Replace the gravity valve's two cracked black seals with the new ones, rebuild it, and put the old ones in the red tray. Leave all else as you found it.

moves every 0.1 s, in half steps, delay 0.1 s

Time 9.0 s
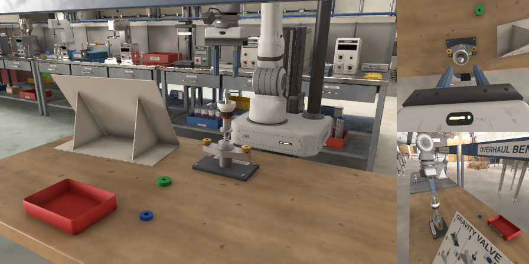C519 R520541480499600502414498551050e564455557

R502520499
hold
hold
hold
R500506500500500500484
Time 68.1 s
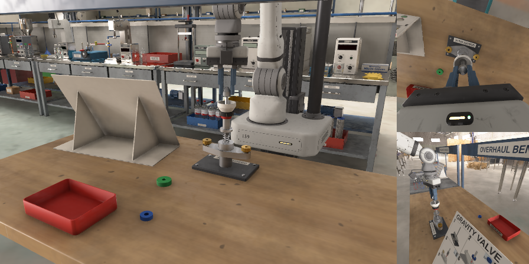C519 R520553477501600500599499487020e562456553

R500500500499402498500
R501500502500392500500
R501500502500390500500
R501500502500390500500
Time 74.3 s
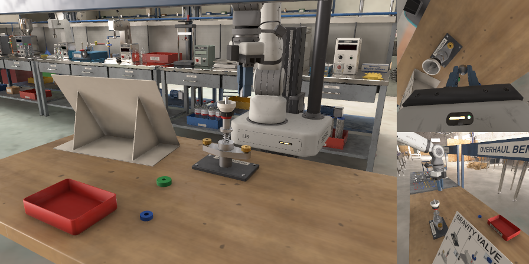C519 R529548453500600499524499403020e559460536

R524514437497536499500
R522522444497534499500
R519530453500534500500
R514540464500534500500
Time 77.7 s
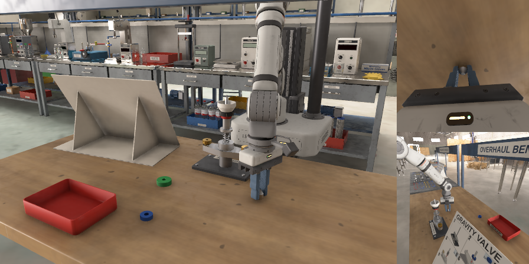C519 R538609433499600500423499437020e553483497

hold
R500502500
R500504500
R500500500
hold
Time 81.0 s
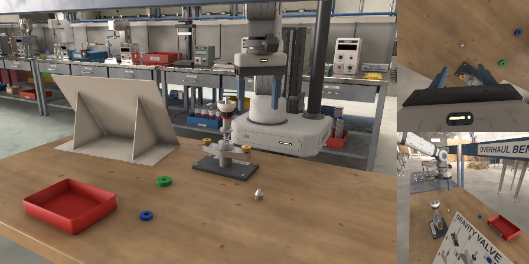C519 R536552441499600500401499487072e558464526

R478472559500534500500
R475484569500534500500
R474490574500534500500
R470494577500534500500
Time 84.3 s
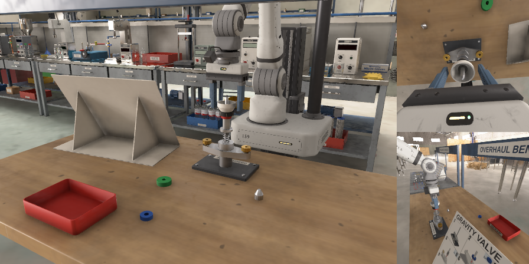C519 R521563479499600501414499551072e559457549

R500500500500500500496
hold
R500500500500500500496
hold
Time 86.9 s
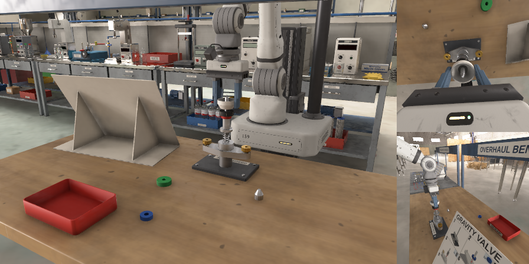C519 R521561479499600501414499551053e560457550

R500488500
R500488500
R500488500
R500488500
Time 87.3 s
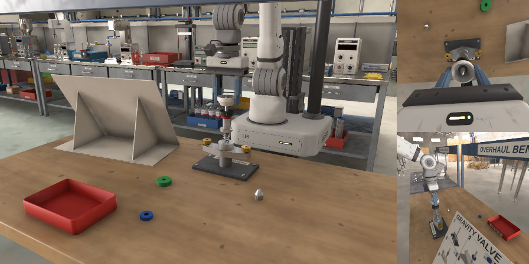C519 R521559479499600501414499551053e560456551

R500488500
R500488500
R500486500
R500486500
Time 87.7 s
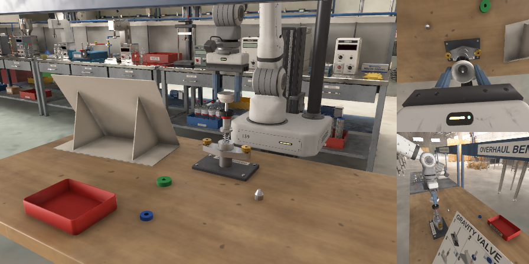C519 R521557479499600501414499551053e561456552

R500488500
R500490500
R500488500
R500488500
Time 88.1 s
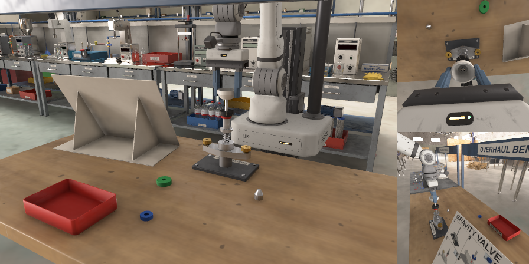C519 R521554479499600501414499551053e561456553

R500488500
R500488500
R500488500
R500488500
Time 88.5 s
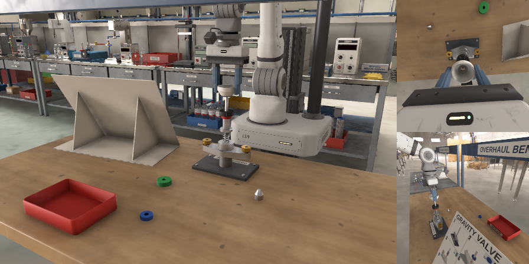C519 R521552479499600501414499551053e562456553

R500488500
R500488500
R501490502
R501492502
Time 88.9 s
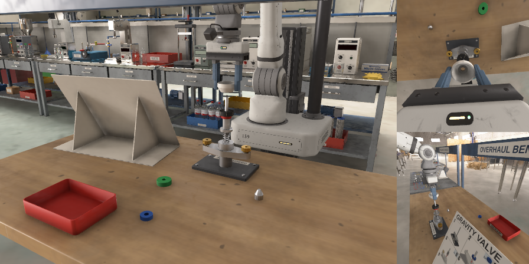C519 R521549479499600501414499551053e562456554

R500494500
hold
hold
hold
R508498487
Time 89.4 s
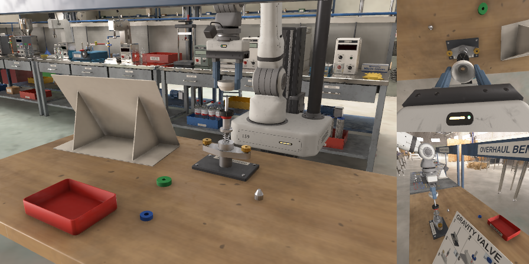C519 R521548479499600501414499551053e563456555

R518498473
R528498456
R537496445
R545494435
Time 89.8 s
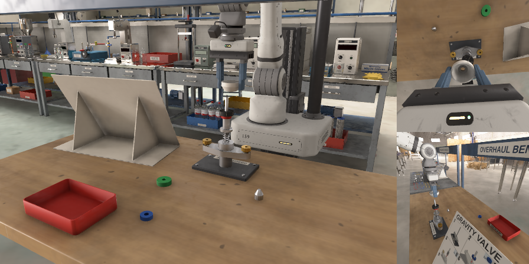C519 R524548474499600501414498551053e562456552

R549496427
R551496423
R550496421
R549496423
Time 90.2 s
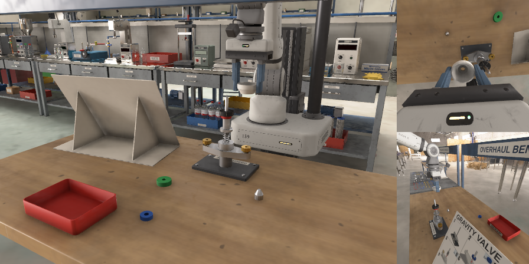C519 R534547459499600501414498551053e561458543

R550498424
R548508425
R548520428
R543540436
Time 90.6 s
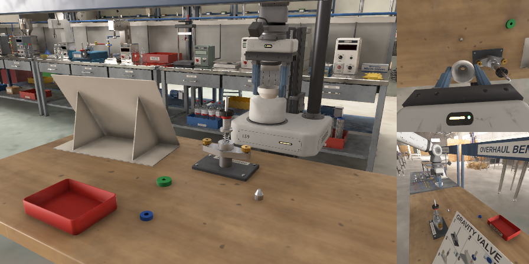C519 R545547443499600501414498551053e562461530

R536558446
R525574459
R518584466
R515588473
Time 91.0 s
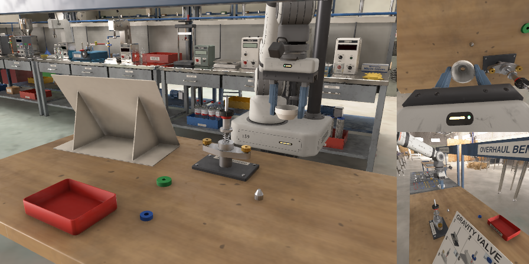C519 R553558432499600501414498551053e563467518

R515586475
R516586477
R514586478
R514580481
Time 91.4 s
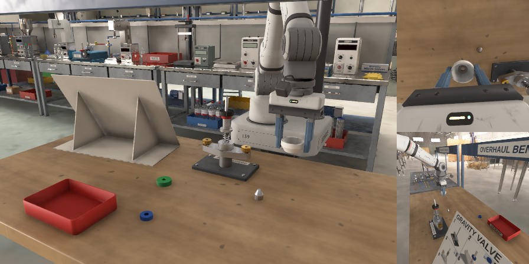C519 R556577426499600501414499551053e563473507

R512574482
R510568486
R509562489
R505552494
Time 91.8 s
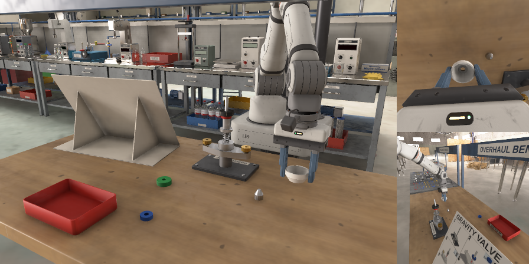C519 R558593422499600501414499551053e563481498

R502546496
R499538498
R500532500
R500524500
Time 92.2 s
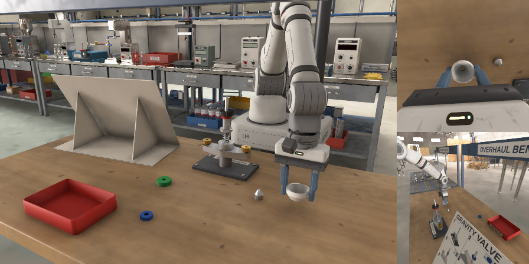C519 R559603421499600501414499551053e563485493

R500518500
R500510500
hold
hold
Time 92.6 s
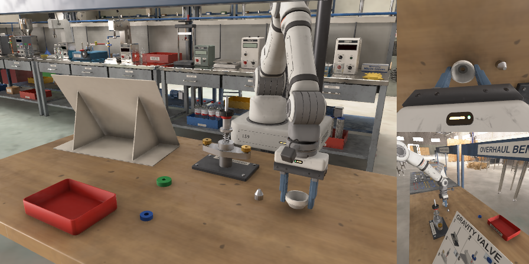C519 R559608421499600501414499551053e563487491

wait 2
R500500500
R500502500
R500504500
hold
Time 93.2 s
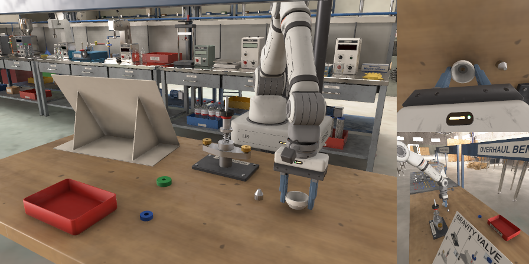C519 R559608421499600501414499551053e563488491

R501502502
R501502502
R500504500
hold
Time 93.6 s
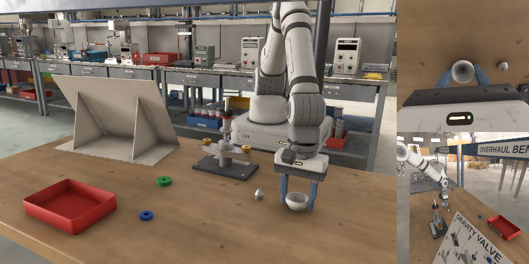C519 R559609421499600501414499551053e563488491

R500502500
R501502502
hold
R500502500
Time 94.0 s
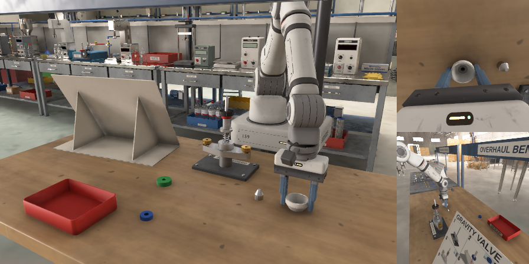C519 R559609421499600501414499551053e563488491

R500502500
R498504501
hold
R500500500
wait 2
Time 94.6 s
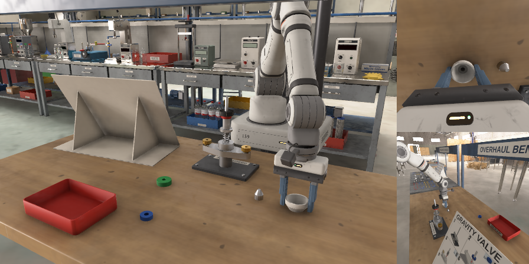C519 R559610421499600501414499551053e563488490

hold
hold
hold
R500500500500500500517
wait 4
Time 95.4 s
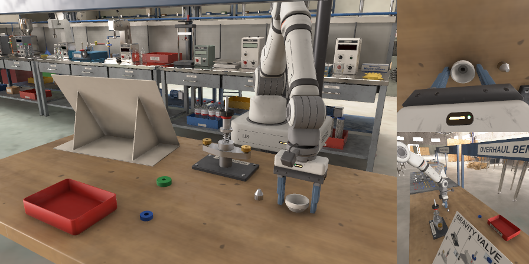C519 R559610421499600501414499551066e563489490

hold
R499490503
R499478503
R500466500
R500458500
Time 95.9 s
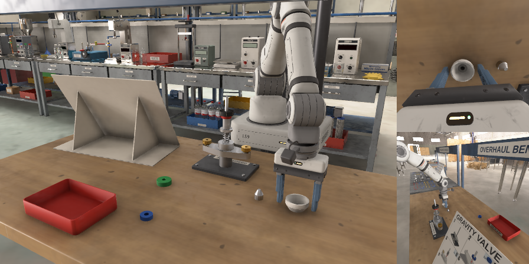C519 R559608421499600501414499551070e563487491

R498448501
R496440508
R492430513
R489426520
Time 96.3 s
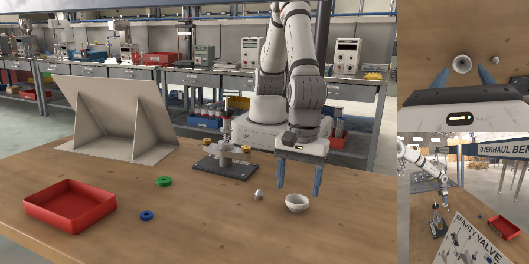C519 R559599421499600501414499551070e563482496

R487420524
R485418527
R482416530
R480416531
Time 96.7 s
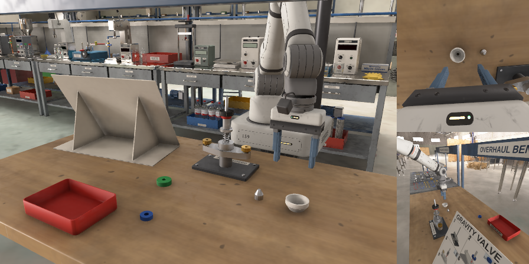C519 R556581426499600501414499551070e563474506

R480416531
R480416531
R480416531
R478418535
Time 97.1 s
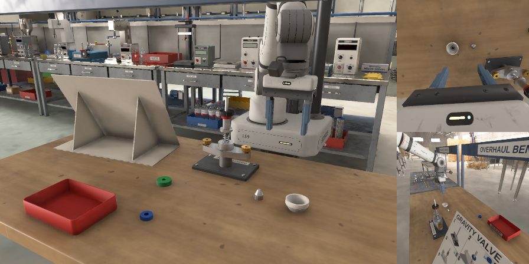C519 R552563433499600501414499551070e562467517

R473428545
R465440556
R459460564
R454476571
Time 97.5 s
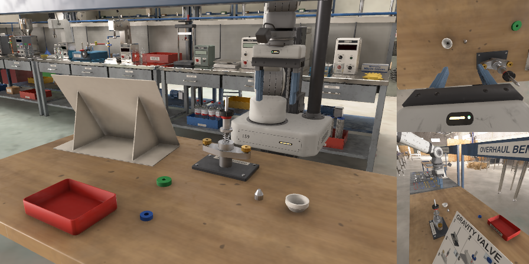C519 R546548442499600501414499551070e562462529

R452488575
R449492577
R449494577
R450494576
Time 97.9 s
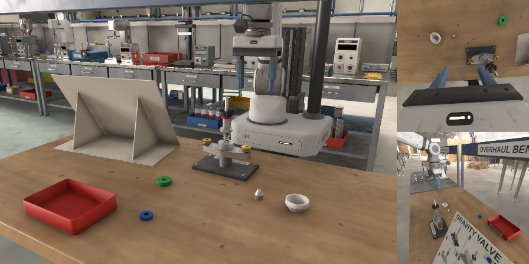C519 R536545457499600501414499551070e561458542

R454496573
R456500570
R462508561
R468518549
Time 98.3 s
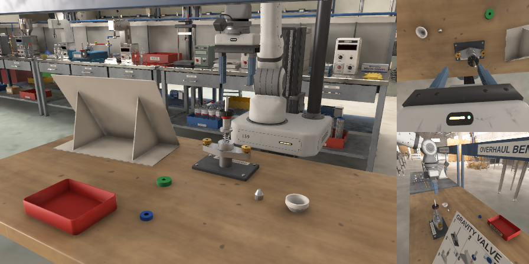C519 R527544470499600500414499551070e562456552

R480526528
R491532511
R498528501
R500520500
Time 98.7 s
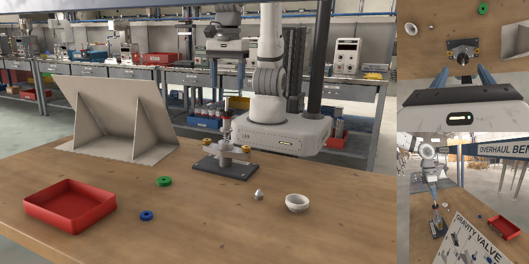C519 R521549479499600501414499551070e562456554

R501510502
R500504500
hold
hold
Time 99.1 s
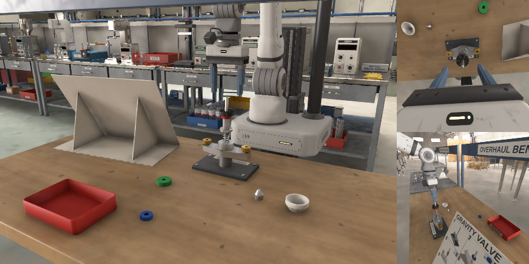C519 R521552479499600501414499551070e562456554

R500506500500500500496
R500516500
R500526500
R500532500500500500496
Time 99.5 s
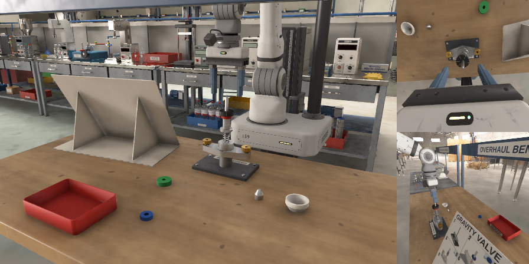C519 R521553479499600501414499551067e562456553

R500538500
R500540500500500500496
R500540500
R503536501
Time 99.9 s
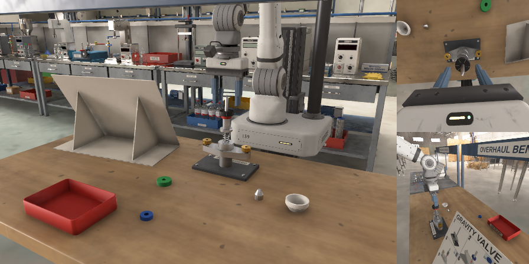C519 R521561479499600501414499551059e560457550

R503526501
R501518502
R498510501
hold
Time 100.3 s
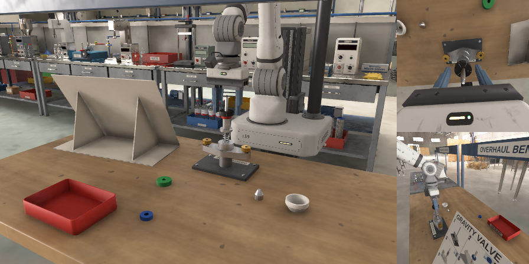C519 R521567479499600501414499551059e558457547

R500500500
hold
R500500500500500500497
hold
R500500500500500500497
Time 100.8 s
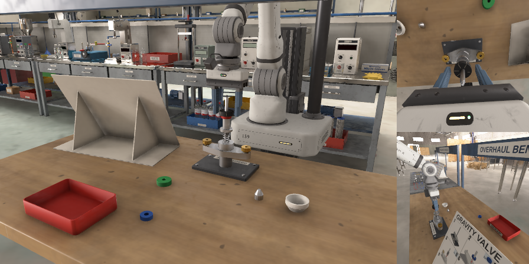C519 R521568479499600501414499551058e558457547

R500498500500500500497
hold
R500500500500500500497
hold
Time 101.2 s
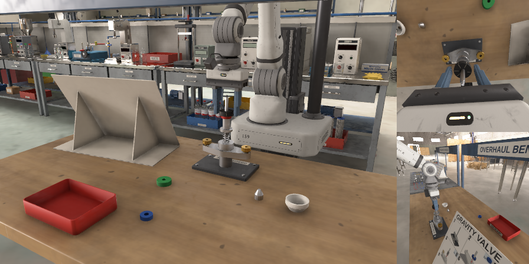C519 R521568479499600501414499551053e558457547

R500500500500500500497
hold
R500498500500500500497
R500500500
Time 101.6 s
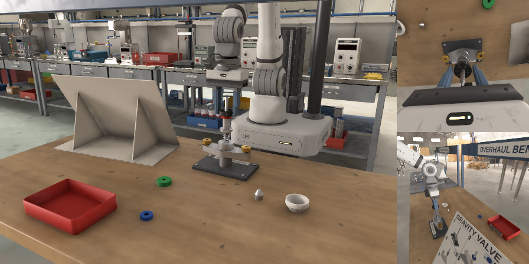C519 R521568479499600501414499551047e558457547

R500500500500500500497
hold
R500500500500500500497
hold
hold
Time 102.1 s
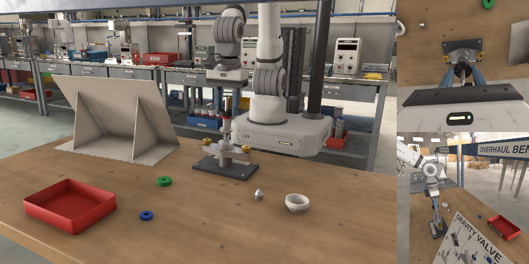C519 R521568479499600501414499551041e558457547

R500500500500500500497
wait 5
R500498500
R500496500
R500494500
R500492500
R500488500
R500488500
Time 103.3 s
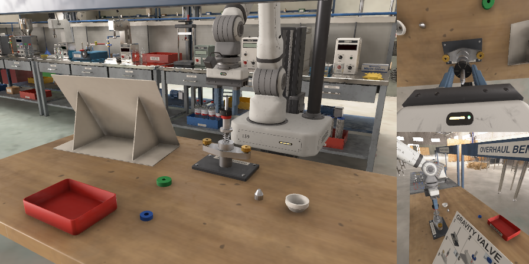C519 R521567479499600501414499551041e558457547

R500488500
R500488500
R501486502
R501486502
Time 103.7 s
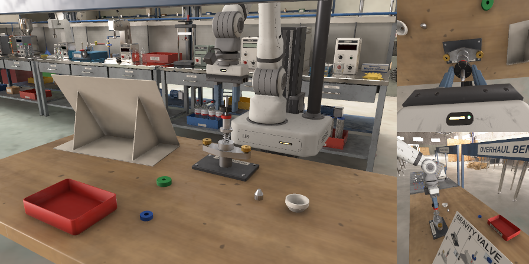C519 R521564479499600501414499551041e559457548

R500488500
R500490500
R500488500
R500488500
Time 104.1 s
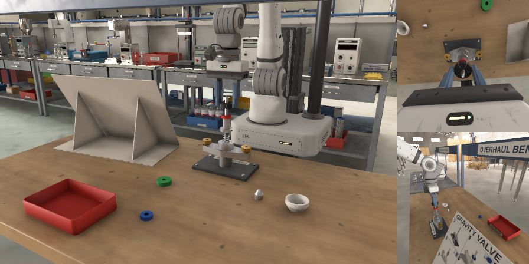C519 R521562479499600501414499551041e560457550

R500488500
R500488500
R500488500
R500488500
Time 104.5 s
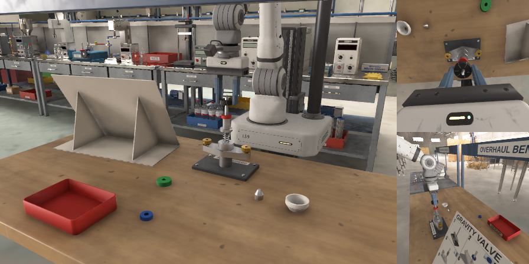C519 R521559479499600501414499551041e560456551

R500488500
R500488500
R500488500
R500488500
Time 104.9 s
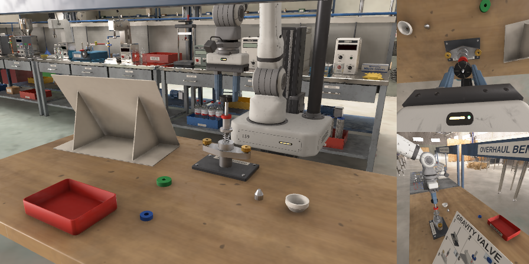C519 R521557479499600501414499551041e561456552

R500488500
R500488500
R500488500
R500488500
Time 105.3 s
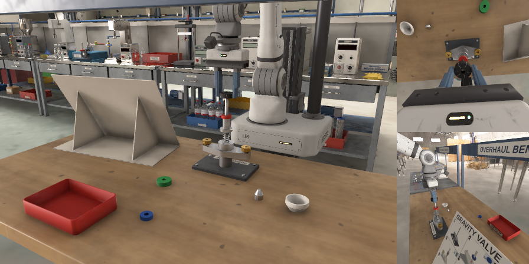C519 R521554479499600501414499551041e561456553

R500488500
R500488500
R500488500
R500488500
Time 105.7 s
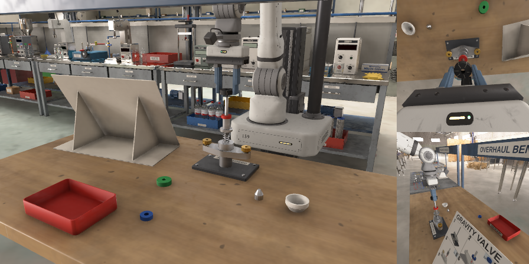C519 R521552479499600501414499551041e562456553

R500490500
R500492500
R500494500
hold
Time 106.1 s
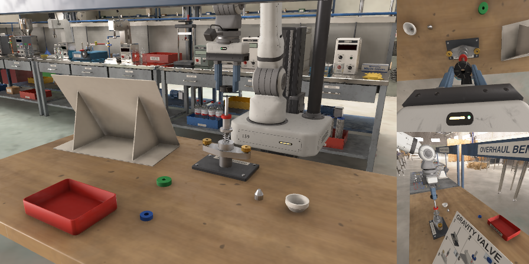C519 R521550479499600501414499551041e562456554

hold
hold
R489500488498502501500
R476500475497504502500
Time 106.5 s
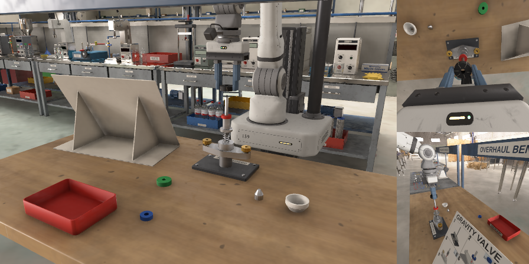C519 R521549479499600501414499551041e562456554

R461500461497506502500
R450502449495506503500
R441502439492508506500
R433504435492510506500
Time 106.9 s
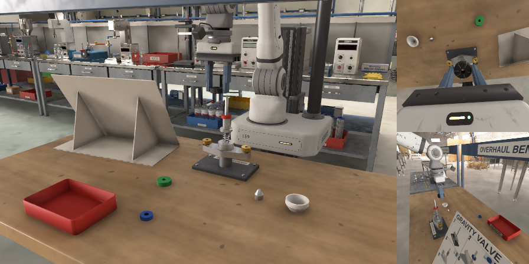C519 R512550469497600498416499555041e558457547

R428510438490510507500
R423516441491512508500
R423524449491512508500
R421530452491512508500
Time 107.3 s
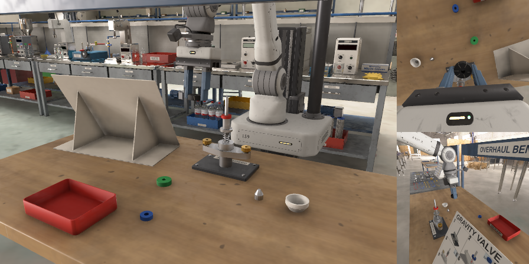C519 R497552456492599492421498561041e550461536

R419534456491512511500
R419536461491514511500
R421538462491514511500
R418540462492512510500
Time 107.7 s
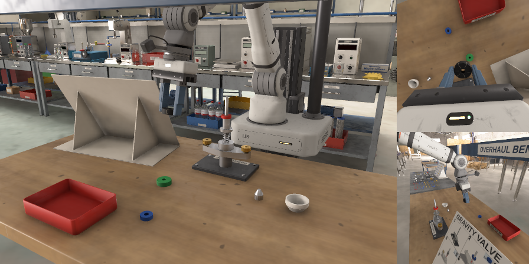C519 R481560447485598488427497569041e541467526

R418542462492512510500
R418542462490512510500
R419540464490514510500
R419538464491514511500
